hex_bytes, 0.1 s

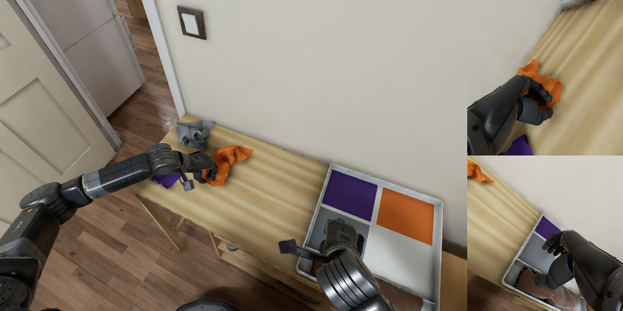R 192 640 183, 3 100 4, 43 -5 90, 58, tips 15 10 124, 21 83 125, 4 83 126, -12 83 121, -27 86 109. L -131 758 451, 1 100 0, -80 1 -60, 11, tips 15 -33 125, 24 -59 126, 6 -60 125, -10 -40 66, -22 -39 59. Base. Camera 1613, -4 81 58, 100 5 0

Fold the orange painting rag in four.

8008008008008008006658008008008008008008008008008008008008008008007FD8097F2800800800FE47FF7EE800801820801800813800800800800800800800800800800
